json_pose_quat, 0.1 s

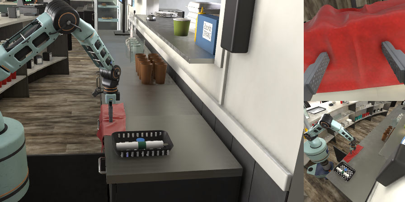R 577 -159 13, 0 0 -100, 72 70 0, 79. Camera -525 -1164 642, 77 53 -34, 58 -81 4
{"arm": {"position": [0.577, -0.159, 0.013], "rotation": [0.000, -0.389, -0.921, -0.001], "gripper": 0.079}}

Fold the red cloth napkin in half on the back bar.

{"arm": {"position": [0.600, -0.176, 0.010], "rotation": [0.000, -0.385, -0.923, -0.001], "gripper": 0.080}}
